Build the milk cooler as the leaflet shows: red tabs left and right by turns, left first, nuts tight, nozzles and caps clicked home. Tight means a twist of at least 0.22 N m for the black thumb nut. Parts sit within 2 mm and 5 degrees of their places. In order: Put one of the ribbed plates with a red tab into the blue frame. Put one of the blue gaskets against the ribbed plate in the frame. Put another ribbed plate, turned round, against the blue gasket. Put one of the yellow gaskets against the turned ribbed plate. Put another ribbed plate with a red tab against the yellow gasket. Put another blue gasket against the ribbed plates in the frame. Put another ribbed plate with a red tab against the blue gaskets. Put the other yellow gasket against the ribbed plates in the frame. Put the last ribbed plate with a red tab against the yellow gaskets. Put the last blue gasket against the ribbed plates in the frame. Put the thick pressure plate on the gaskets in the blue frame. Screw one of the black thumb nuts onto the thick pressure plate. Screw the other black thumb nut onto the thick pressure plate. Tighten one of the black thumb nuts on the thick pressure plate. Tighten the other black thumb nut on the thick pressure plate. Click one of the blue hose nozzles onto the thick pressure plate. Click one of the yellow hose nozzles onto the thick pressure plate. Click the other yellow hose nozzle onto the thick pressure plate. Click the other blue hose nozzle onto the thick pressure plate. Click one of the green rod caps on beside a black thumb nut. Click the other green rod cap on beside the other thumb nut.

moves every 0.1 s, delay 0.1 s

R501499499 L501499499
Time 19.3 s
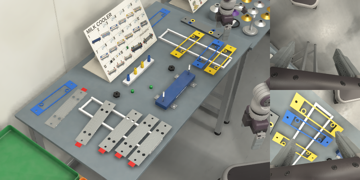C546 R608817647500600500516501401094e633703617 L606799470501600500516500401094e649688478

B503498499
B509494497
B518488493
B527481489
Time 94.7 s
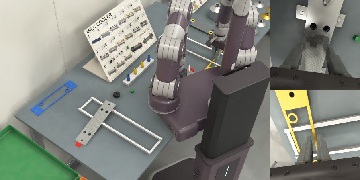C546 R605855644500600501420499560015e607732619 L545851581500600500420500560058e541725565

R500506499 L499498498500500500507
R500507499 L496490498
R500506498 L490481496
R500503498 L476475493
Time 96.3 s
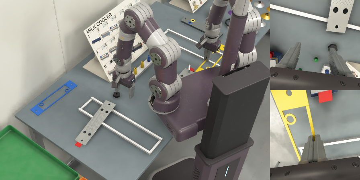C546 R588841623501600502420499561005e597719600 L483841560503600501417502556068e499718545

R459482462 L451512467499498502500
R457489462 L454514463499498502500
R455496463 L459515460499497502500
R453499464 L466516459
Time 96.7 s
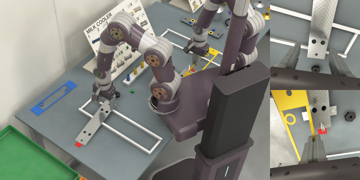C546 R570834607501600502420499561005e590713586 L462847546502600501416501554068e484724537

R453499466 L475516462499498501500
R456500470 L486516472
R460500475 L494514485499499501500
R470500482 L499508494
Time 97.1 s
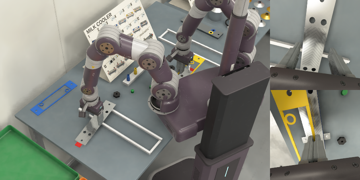C546 R550834592501600502420500561005e579715579 L451855531502600501414501551068e474731528

R481501488
R491501494
hold
hold
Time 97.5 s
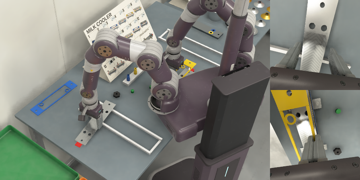C546 R541834587500600501420499561005e574717576 L450857530501600500414501551068e473733527

hold
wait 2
R502499501 L502499501
hold
hold
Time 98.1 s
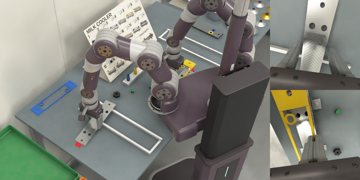C546 R540834587499600500420499560005e574717576 L450857530501600500414501551068e473733527

hold
R501505500
R502512500
R502517500
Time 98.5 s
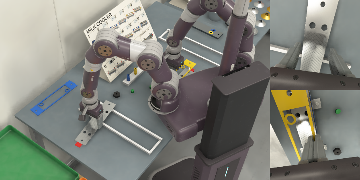C546 R541835587499600500420499560005e573718576 L451857530501600500414501551068e473733527

R501519500
R501520500
R501518500
R501510500
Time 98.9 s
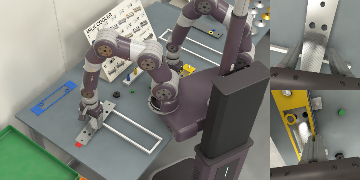C546 R541844587500600500420500560005e567723578 L451857530501600500414501551068e473733527

hold
hold
hold
R501502499 L502501499502500499500
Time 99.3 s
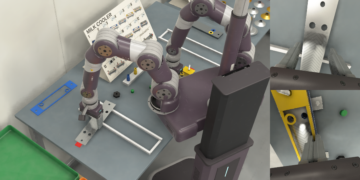C546 R541846587499600500420499560005e566725579 L451857530501600500414501551068e473733527

R501505499 L502503499505500497500e493503492
R501506500 L502505499505499497500
R501505500 L501507500
L502505500501500500500
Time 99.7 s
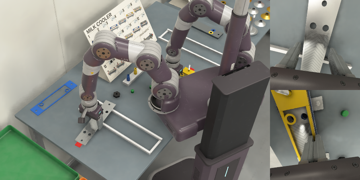C546 R541848587500600500420499560005e564726579 L451858530504600506414501551068e471735525

R502500500500500501510 L502500500501500500481
R502499500500500501506
hold
hold
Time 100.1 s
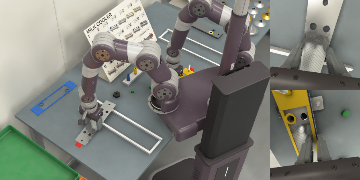C546 R541849587499600500420499560011e564727580 L451860530505600507414501550057e470736525

R501498500 L501497500
R503490503 L502489501
R506482510 L505480504499501501500
R514486527 L516478516
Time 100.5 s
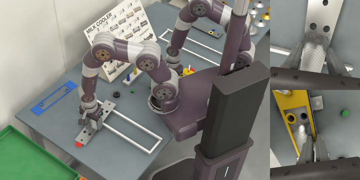C546 R541847588499600500420499560011e565725580 L451858530505600507414501550058e471734525

R522495543 L527481529
R527500552 L535484537500502500500
R529501554500501499500 L540487540500502500500
R532502553 L543488539500502500500
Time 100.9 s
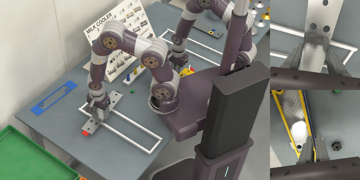C546 R549844604498600500420499561011e572723589 L461850541503600505414500552058e480726533

R535502551 L544488536500502500500
R537503550 L546488533500502500500
R538504549 L547487532500502499500
R540505547 L549487530500502499500
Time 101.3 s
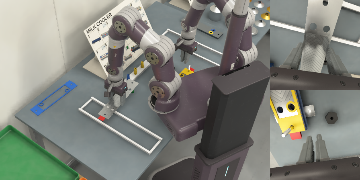C546 R563845627499600499421499561011e582725604 L480846557501600503416499554058e492720546

R542506546 L550487528500502499500
R541505542 L551487525500502499500
R537504536502500499500 L552487523500502499500
R529504526 L553486521500502499500e541492506
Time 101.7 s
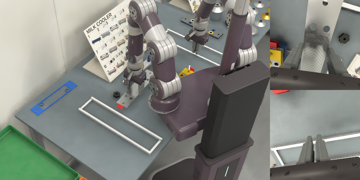C546 R580847647499600499421499561011e592729616 L501841569501600502417499556058e507715556

R520502517 L554486519499502499500e543493496
R510500507 L555486516499502500500e541495490
R503499501 L556489512499502499500
L552493509
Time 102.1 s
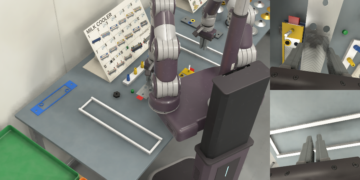C546 R590849655499600500421499561011e598732619 L524837577499600500419499558058e526712557

L546497507500502499500
L534500504
Re500500501 L523500502e511505498
Re500500502 L512499500e504504497
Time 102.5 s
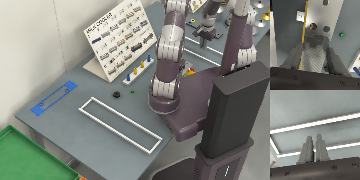C546 R590849655500600501421499561011e598732619 L543835581498600500420499560058e537712557

L503499499499500499500
hold
L500499500
L500499499501500500500
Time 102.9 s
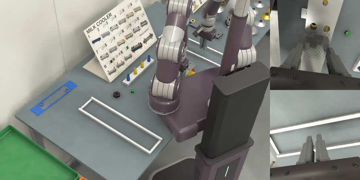C546 R590849655500600501421499561011e598732620 L545836581499600499420500560058e538713556

hold
R499499498 L500498499
R499498498
R499498498
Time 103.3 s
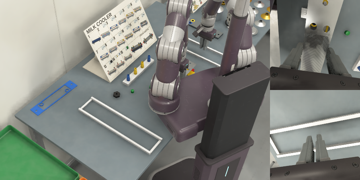C546 R590849655500600501421499561011e598732620 L545835581499600499420500560058e539713556

hold
hold
hold
L499505499
L499511498
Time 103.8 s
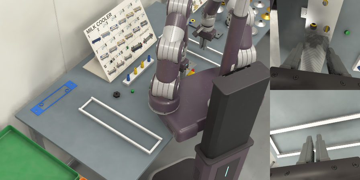C546 R589849655500600501421499561011e598732620 L545835581499600499420500560058e539713556

L499516499
L500518499
L500519498
L500517498
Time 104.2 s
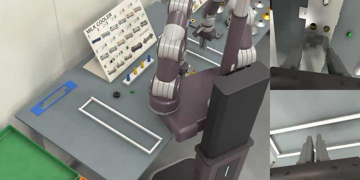C546 R589849655500600501421499561011e598732620 L545842581499600499420500560058e540718562

L500510499
hold
hold
hold
